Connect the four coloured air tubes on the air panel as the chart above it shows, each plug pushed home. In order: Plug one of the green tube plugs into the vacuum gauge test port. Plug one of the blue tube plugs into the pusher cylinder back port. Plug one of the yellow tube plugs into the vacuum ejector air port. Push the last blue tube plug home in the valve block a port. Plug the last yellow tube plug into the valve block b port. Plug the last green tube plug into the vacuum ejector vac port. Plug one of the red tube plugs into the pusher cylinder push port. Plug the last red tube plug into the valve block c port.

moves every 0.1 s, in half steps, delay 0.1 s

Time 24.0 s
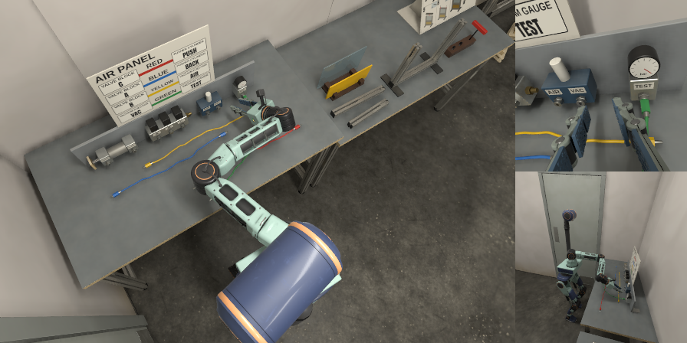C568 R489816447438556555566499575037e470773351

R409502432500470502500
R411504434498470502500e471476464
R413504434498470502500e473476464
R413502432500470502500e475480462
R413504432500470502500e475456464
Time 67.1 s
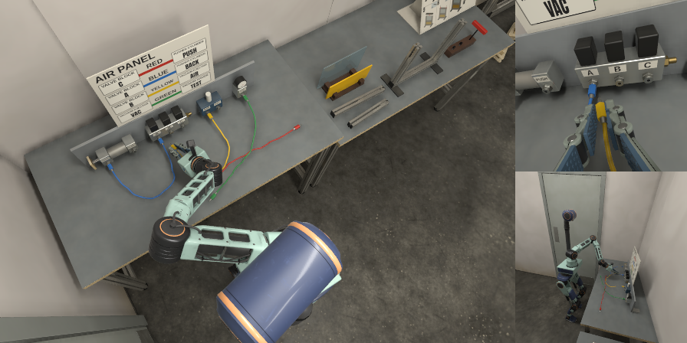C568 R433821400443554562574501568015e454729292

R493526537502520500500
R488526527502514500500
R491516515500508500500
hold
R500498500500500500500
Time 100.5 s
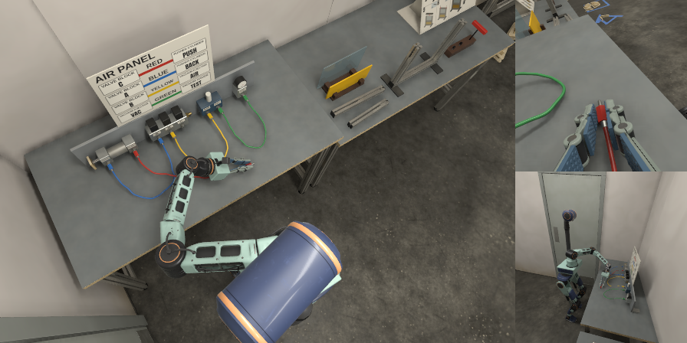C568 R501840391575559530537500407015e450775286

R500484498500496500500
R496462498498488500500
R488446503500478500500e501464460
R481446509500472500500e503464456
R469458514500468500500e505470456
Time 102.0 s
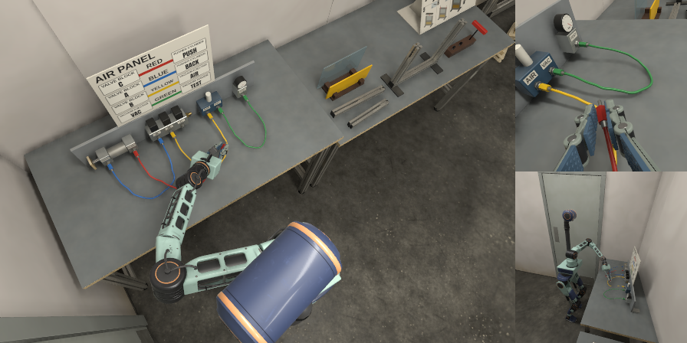C568 R476821401529559576593500465015e453746269

R455496517498464500500
R453496517498462500500
R451498517500462502500
R453500515500462502500e532414590
R451502515498462500500e535424596
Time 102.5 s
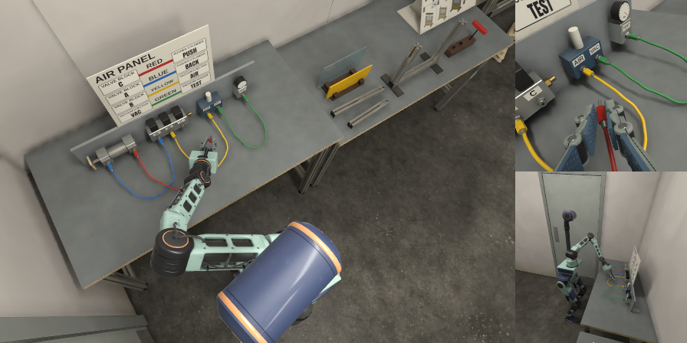C568 R464820406502558581600499498015e458722283

R453502517498462502500e535440592
R453504515498462502500
R453506515498460502500
R455508519498462502500
R460518525498466502500
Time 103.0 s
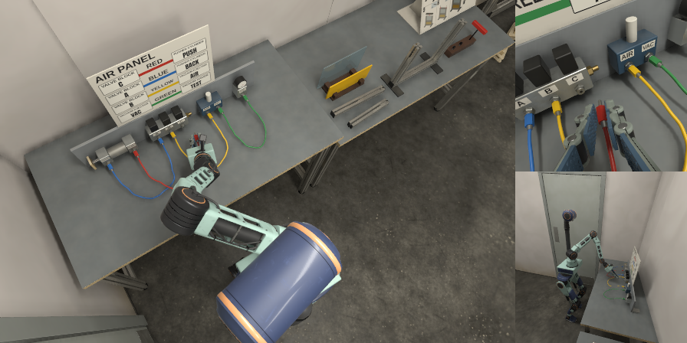C568 R451820411473558577594499534015e466708306

R464526529498470500500
R474530528498478500500
R484528525498484500500
R493518515
hold
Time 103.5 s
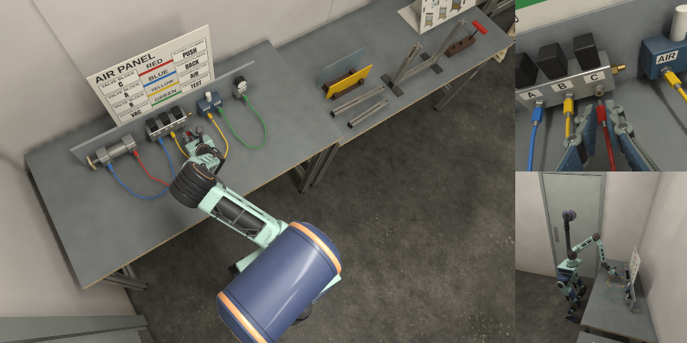C568 R443827418457559568585500553015e469712323

R502500500500500500500
hold
R500502502
R498502504
R496504506
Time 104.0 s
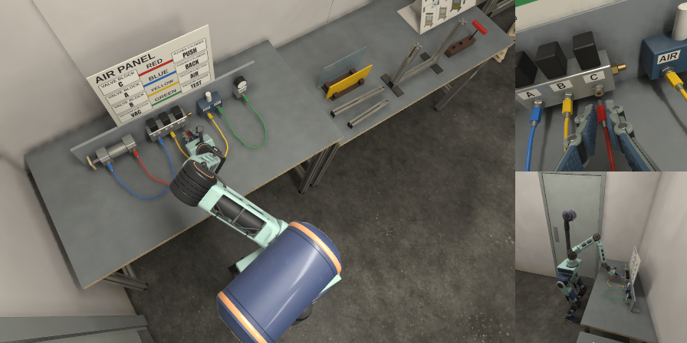C568 R443827418456559568584500554015e469712324

R495504512
R491502515
R491500513
R493500511
R493498511
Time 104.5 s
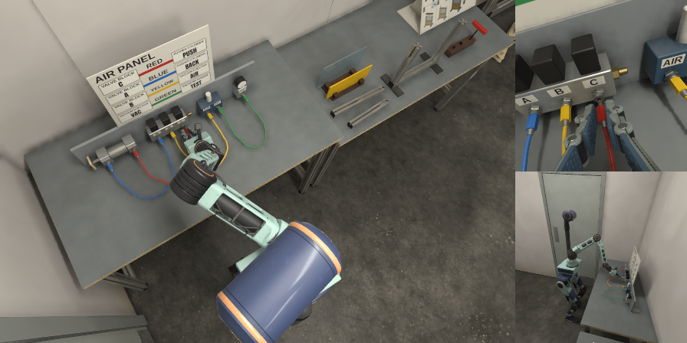C568 R441828421457559568584500554015e469714326

R495500508
R496500506
hold
hold
R493498511
R489498517
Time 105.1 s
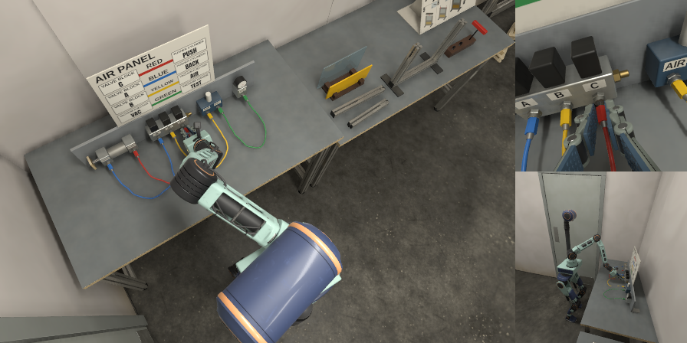C568 R440827422457559568584500554015e469714327

R487498521
R486498523
R486498523e503504512
R489496519502502502500
R489496519
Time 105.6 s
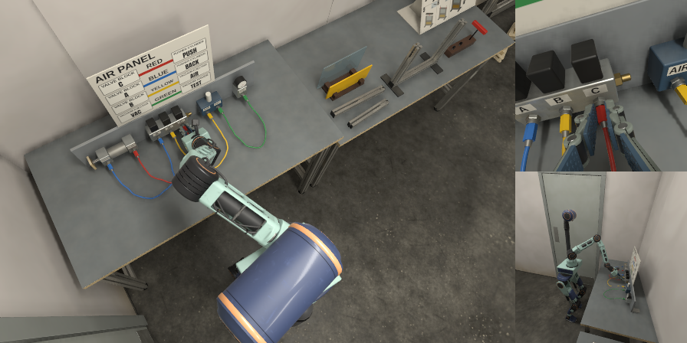C568 R439828424457560567584500554015e470714329

hold
R495496510
R498496504
R502496500
R504496498502500502500
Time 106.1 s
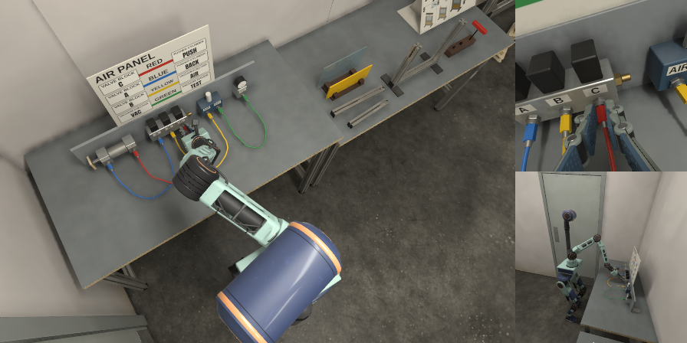C568 R439828424457560568585500553015e470714328

hold
hold
R504496498500500500519
hold
hold
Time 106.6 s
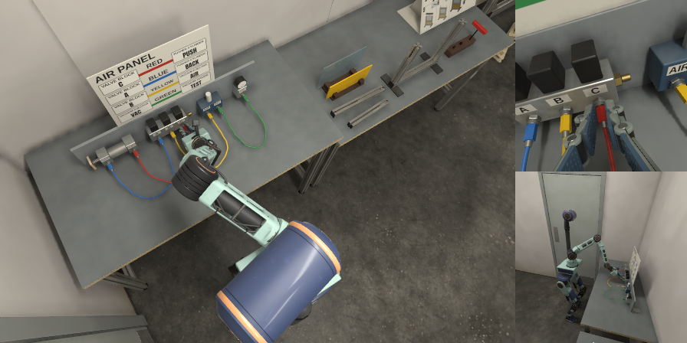C568 R439827424457560568584500554017e470714328

hold
hold
hold
R504492494
R509476485
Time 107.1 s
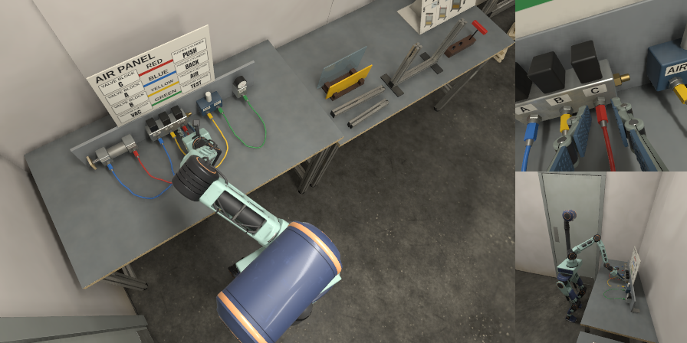C568 R439827424457560568584500554034e470713328

R516456475
R522442464
R527434456502500500516
R531432452
R531436452
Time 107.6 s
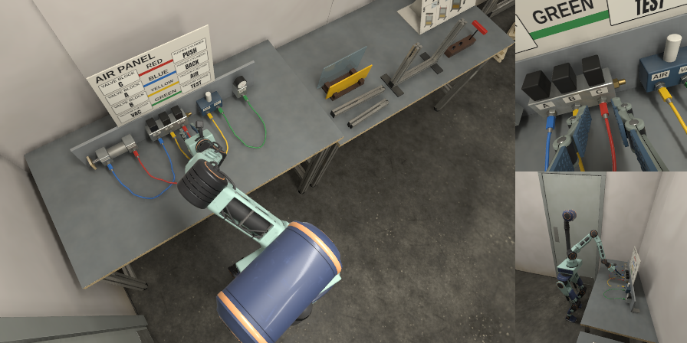C568 R445813415457559568584500554038e476701320

R529442454
R525452460
R520464471
R511476483
R504490494
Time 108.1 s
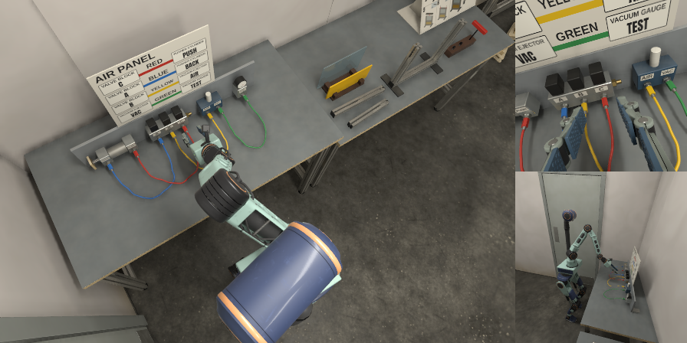C568 R452800404457559568584500554050e489687308

R500498498
hold
hold
hold
hold
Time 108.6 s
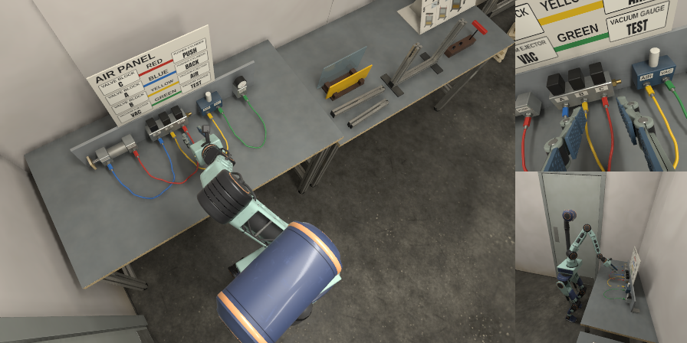C568 R452799403457559568585500553050e490686307

hold
hold
hold
hold
hold
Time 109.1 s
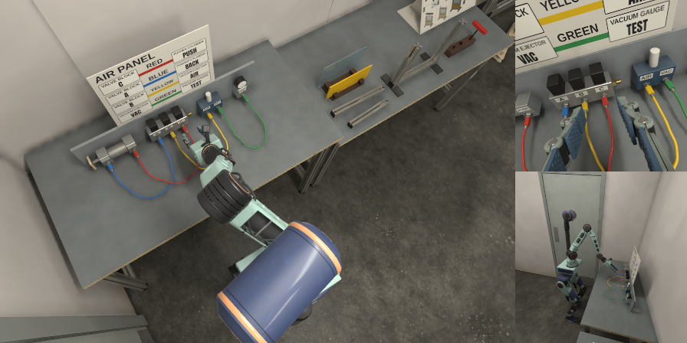C568 R452799403457559568585500553050e490686307

done
